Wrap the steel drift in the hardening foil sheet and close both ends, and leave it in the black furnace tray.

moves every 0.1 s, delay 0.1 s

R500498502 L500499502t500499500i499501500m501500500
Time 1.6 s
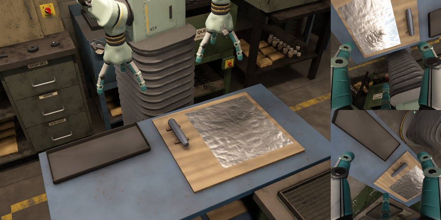C540 R459655475500600500583500555142t500418647i571541647m429541647e408570517 L542647503500600500417500445142t500582647i571459647m429459647e576599564

L509505507500498500500t500498501i498501501m502501501
L522513515500496500500t500490503i488507504m513507504
L536522523500494500500t500496500i497502500m503502500
R501499502 L544527528500493500500t500496499i498501499m502501499
L547529529500492500500t500493498i495503498m505503498
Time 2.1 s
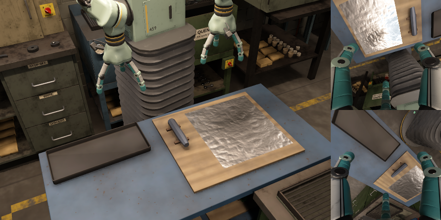C540 R459655475500600500583500555142t500418647i571541647m429541647e408570517 L546650506500600500418500442132t500575648i564463649m437463649e581601567

L547530529500492500500t500491499i493504499m507504499
L545530528500492500500t500491499i492505499m508505499
L544530529500492500500t500493500i493504499m507504499
L544530530500492500500t500494500i491505500m509505500
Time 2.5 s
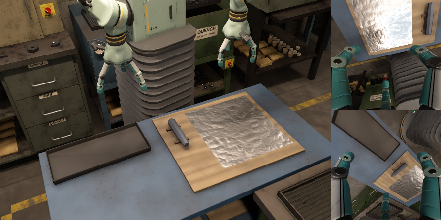C540 R460655475500600500583500555142t500418647i571541647m429541647e408571517 L562660515500600500424500435113t500565646i556468647m444468647e597609579

L545530531500492500500t500494500i495502500m504503500
L546531531500492500500t500494500i491505500m504503500
L546531531500492500500t500493500i495503500m505503500
L546531531500492500500t500493500i490506500m510506500
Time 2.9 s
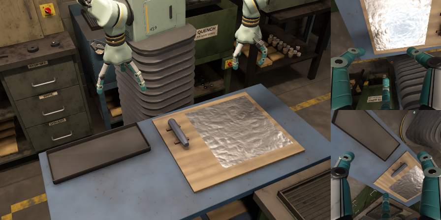C540 R459656475500600500583500555142t500418647i571541647m429541647e408571517 L574668523500600500429500430099t500558647i549472647m450471647e604614587

L546530531500492500500t500492500i495503500m510506500
L545529531500492500500t500493500i490506500m510506500
L545528530500492500500t500494500i496503500m504502500
L537523525500494500500t500496500i496503500m505502500
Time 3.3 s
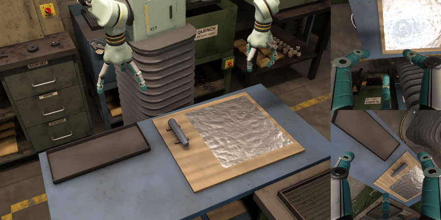C540 R460655475500600500583500555142t500418647i571541647m429541647e408571517 L588678532500600500435500424077t500549647i540477647m461478647e611620599

L525515516t500495500i497502500
Lt500495500
Lt500497499i496502499m503502499
Lt500493499i490505498m510506498
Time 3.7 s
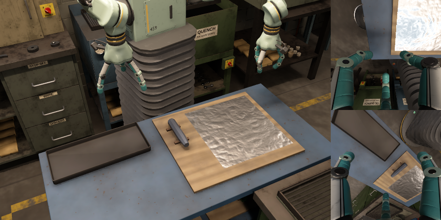C540 R460655475500600500583500555142t500418647i571541647m429541647e408571517 L598684538499600500439499421066t500542647i535480647m465479647e615624606

Lt500499500i500499500m499500500
Li503498501m497499501
hold
L499498502
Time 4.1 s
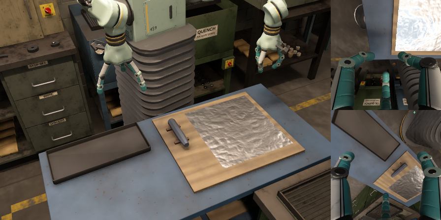C540 R460655475500600500583500555142t500418647i571541647m429541647e408571517 L598684538500600500439500420060t500539646i532481646m467481646e615624607

L499497502i501500500
hold
hold
hold
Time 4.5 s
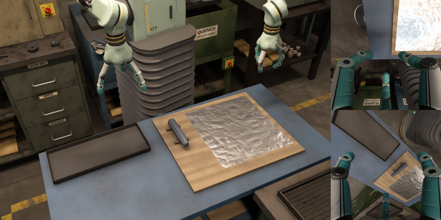C540 R460655475500600500583500555142t500418647i571541647m429541647e408571517 L598684538500600500439500420064t500540646i535480647m466480647e615624607

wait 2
R498498501
R496496501500501499500
R492494501500502498500
R489493502500503498500
R486491502500503497500
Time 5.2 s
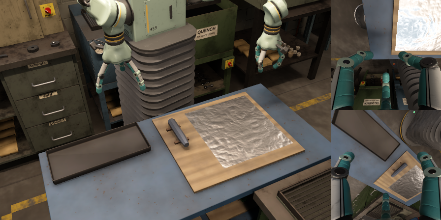C540 R459655475501600500584499554142t500418647i571541647m429541647e407571517 L598684538500600500439500420064t500540646i535480647m466480647e615624607

R483490503500504496500e479506506
R480489504500505495500
R477489505501505494500e468512508
R475489506501506494500 Le500505498
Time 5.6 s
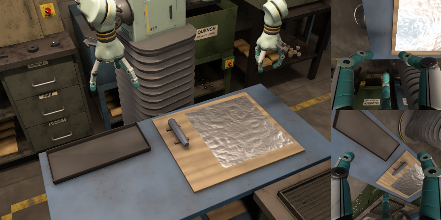C540 R454652476505600500586495550142t500418647i571541647m429541647e401572520 L598684538500600500439500420064t500540646i535480647m466480647e615624607

R474489507502506493500e463518510
R474490509502506492500
R474491510503505490500e459525511
R475493512503505489500e458529511
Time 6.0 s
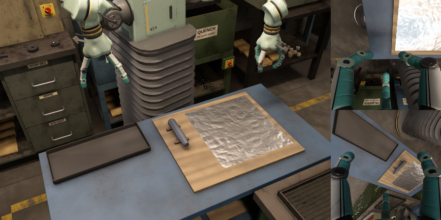C540 R446649477513599501588488545142t500418647i571541647m429541647e389577524 L598684538500600500439500420064t500540646i535480647m466480647e615625607

R476495513504504488500e458534510
R479498515504503488500e459539508
R482500516505502487500e462543506
R486502517506501487500e465548503
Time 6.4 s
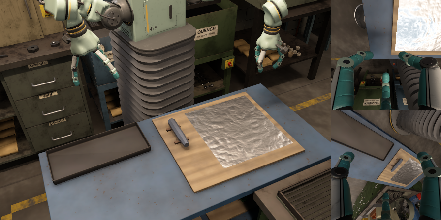C540 R439648481526597504588475540142t500418647i571541647m429541647e375586528 L598684538500600500439500420064t500540646i535480647m466480647e615625607

R491503518506499486500e468552500
R496505518506497486500e473556496
R502505519506494486500e478559491
R508505519506492486500e485561486 L500499502
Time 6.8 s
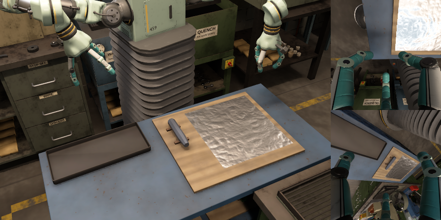C540 R437649486540591510583460539142t500418647i571541647m429541647e364602529 L598684538500600500439500420064t500540646i535480647m466480647e615625607

R513504519506490486500e492561480
R519503519505488486500e499560475
R524500520504485487500e507558469
R529497521503483488500
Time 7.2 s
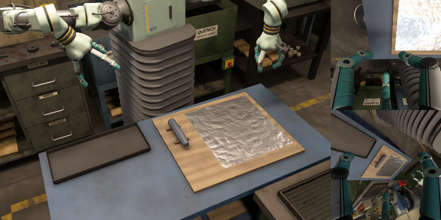C540 R441650491552583520571445544142t500418647i571541647m429541647e360620525 L598684538500600500439500420064t500540646i535480647m466480647e615625607

R532495522502481490500e524552458
R537498520503481492500e533548454 Le499500498
R544508512506486496500e539542451
R550520502509493499500e544533453
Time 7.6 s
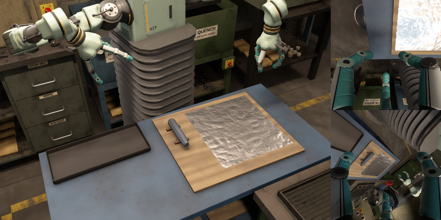C540 R451650497555577533556437554142t500418647i571541647m429541647e365635515 L598684538500600500439500420064t500540646i535480647m466480647e615625607

R556528495511498503500e547524455
R558531492510502506500e548516459
R559531493509503508500e548509462
R559531496507503510500e550503464
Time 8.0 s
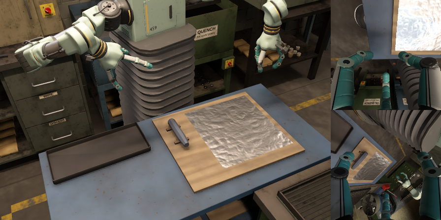C540 R467658496552574543556433549142t500418647i571541647m429541647e378644501 L598684538500600500439500420064t500540646i535480647m466480647e615625607

R557531499505503511500e551498467
R555530501502503512500e553493469
R552529502500503513500e551488473
R548529503498503514500e552483475
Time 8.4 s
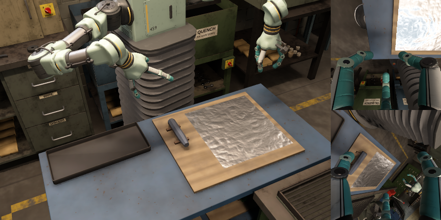C540 R484667495544577546565437543142t500418647i571541647m429541647e393644491 L598684538500600500439500420064t500540646i535480647m466480647e615624607

R544527503496503515500e551480478
R539526502494503515500e550476482 Le499501497
R534524500493504515500e549474485
R529523498491504514500e545472489
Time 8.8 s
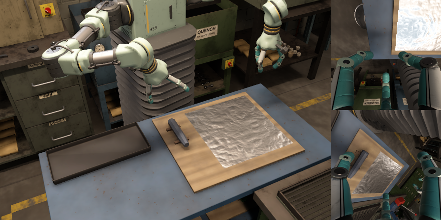C540 R497677495533585542575450543142t500418647i571541647m429541647e408639484 L598684538500600500439500420064t500540646i535480647m466480647e615625607

R524522496490505514500e543471492
R519521494489505514500e540470495
R515518491488505513500e538470497
R512514489488505512500e535470499
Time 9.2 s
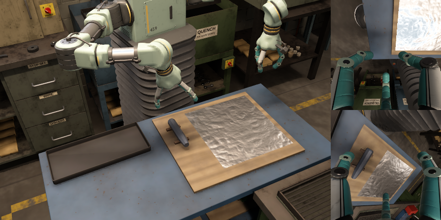C540 R505684494521592532583466544142t500418647i571541647m429541647e420630481 L598684538500600500439500420064t500540646i535480647m466480647e615625607

R509512487487505511500e532471501
R506510485488505510500e530472502
R503509485488505509500e527474503
R501506484488505508500
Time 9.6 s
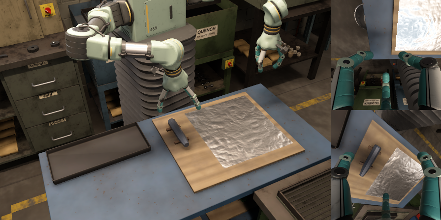C540 R507688489511597519589481543142t500418647i571541647m429541647e430621481 L598684538500600500439500420064t500540646i535480647m466480647e615625607

R500505485489504507500e522478505
R499503486490504506500
R499501487491504505500e518482506
R498500488492503505500
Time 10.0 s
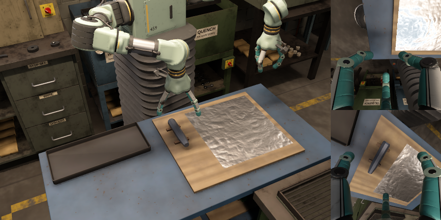C540 R508691484504600507592494539142t500418647i571541647m429541647e437613483 L598684538500600500439500420064t500540646i535480647m466480647e615625607

R498499490493502504500
R498499493495502503500e510491503
R498499495
hold
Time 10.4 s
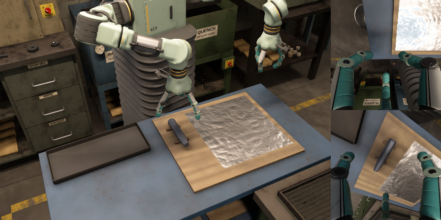C540 R507691481500600501593499538142t500418647i571541647m429541647e439610484 L598684538500600500439500420064t500540646i535480647m466480647e615625607

hold
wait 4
R498498502
R498497502
hold
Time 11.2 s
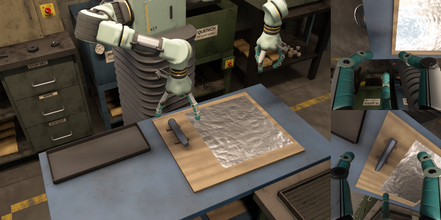C540 R507691480500600500593500537142t500418647i571541647m429541647e440609484 L598684538500600500439500420064t500540646i535480647m466480647e615625607

hold
hold
hold
R500515501t500505500i496498500m504498500
R500530502t500509500i492496500m508496500
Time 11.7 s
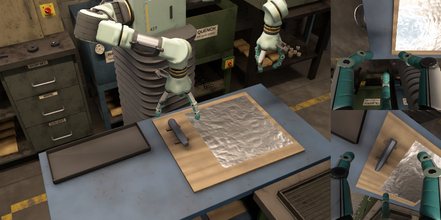C540 R507690480500600500593500537142t500418647i571541647m429541647e440609485 L598684538500600500439500420064t500540646i535480647m466480647e615625607

R500544502500499500500t500511500i490494500m510494500
R500546502t500510500i491495500m509495500
R500543501t500507500i491495500m509495500
R500538502t500505500i491495500m509495500
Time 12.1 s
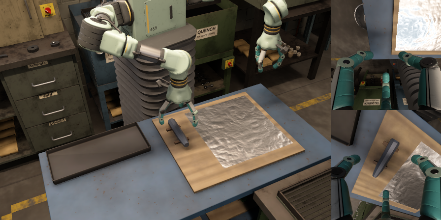C540 R507702480500600501593500538120t500432647i559534647m441534647e442615483 L598684538500600500439500420064t500540646i535480647m466480647e615625607

R499533501t500505500i491495500m509495500
R499529501t500506500i491495500m509495500
R499526500t500507500i492495500m508495500
R499522500t500508500i497498500m503498500
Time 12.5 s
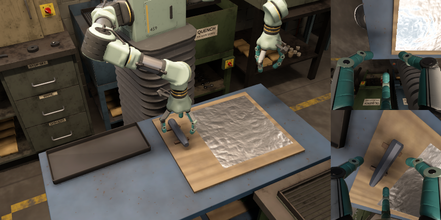C540 R507713481500600501593500538098t500439647i548528647m452528647e444622481 L598684538500600500439500420064t500540646i535480647m466480647e615625607

R499518500t500508500i496498500m504498500
R498513501t500508500i496498500m504498500
Rt500499500
Rt500509499i484490497m516490497
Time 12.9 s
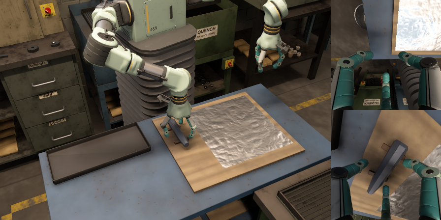C540 R507719480500600501593500538084t500449647i543525647m457525647e444626481 L598684538500600500439500420064t500540646i535480647m466480647e615625607

Rt500501499i498498499m502498499
Rt500512499i489493498m511493498
Rt500503500i498499501m502499501
Rt500510500i497498501m503498501
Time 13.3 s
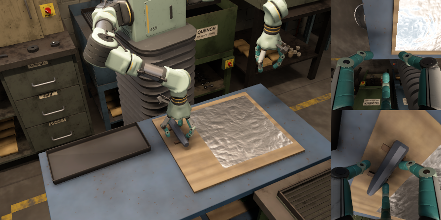C540 R507719480500600500593500538064t500456646i533519645m467519645e444627481 L598684538500600500439500420064t500540646i535480647m466480647e615624607

Rt500504500i499500501m501500501
Rt500505500
Rt500505499i493496498m507496498
Rt500513497i482490494m518490494
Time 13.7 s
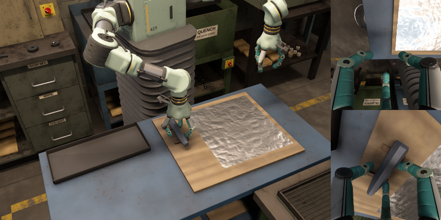C540 R507719480500600500593500538057t500462646i531518646m469518646e444627480 L598684538500600500439500420064t500540646i535480647m466480647e615625607

Rt500502500i498499500m502499500
Rt500500502i505502502m499500502
Rt500496502m499499503
Rm502498501
